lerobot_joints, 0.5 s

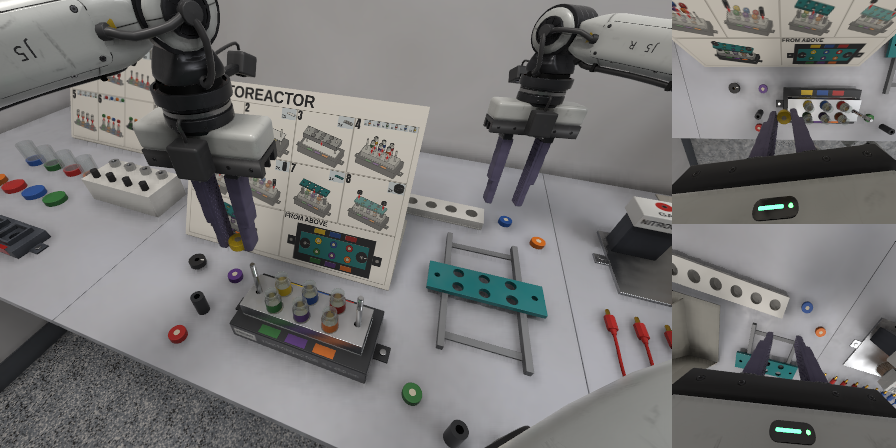R joints 122 68 -126 73 -71 96 36, 429 -507 99, -14 11 -98, -57 -83 -1, 40. L joints 104 2 -88 72 -78 96 -146, 471 -40 152, 0 0 -100, -59 -81 0, 24. Torso joints 255. Base. Head -25 43. Camera 145 -35 450, 67 -31 -68, -42 -91 0
{"right_j1.pos": 122.2, "right_j2.pos": 68.2, "right_j3.pos": -125.7, "right_j4.pos": 73.3, "right_j5.pos": -71.0, "right_j6.pos": 96.4, "right_j7.pos": 35.9, "right_grip.pos": 32, "left_j1.pos": 103.7, "left_j2.pos": 2.3, "left_j3.pos": -88.3, "left_j4.pos": 71.8, "left_j5.pos": -77.8, "left_j6.pos": 96.3, "left_j7.pos": -145.6, "left_grip.pos": 19, "t1.pos": 254.6, "forward.pos": 0.0, "left.pos": 0.0, "turn_left.pos": 0.0, "pan.pos": -24.9, "tilt.pos": 42.6}

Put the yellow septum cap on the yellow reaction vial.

{"right_j1.pos": 106.7, "right_j2.pos": 63.2, "right_j3.pos": -122.7, "right_j4.pos": 52.8, "right_j5.pos": -68.8, "right_j6.pos": 92.1, "right_j7.pos": 20.8, "right_grip.pos": 32, "left_j1.pos": 101.0, "left_j2.pos": -2.7, "left_j3.pos": -89.0, "left_j4.pos": 75.8, "left_j5.pos": -79.2, "left_j6.pos": 93.0, "left_j7.pos": -146.2, "left_grip.pos": 0, "t1.pos": 254.6, "forward.pos": 0.1, "left.pos": 0.0, "turn_left.pos": 0.0, "pan.pos": -24.9, "tilt.pos": 42.6}
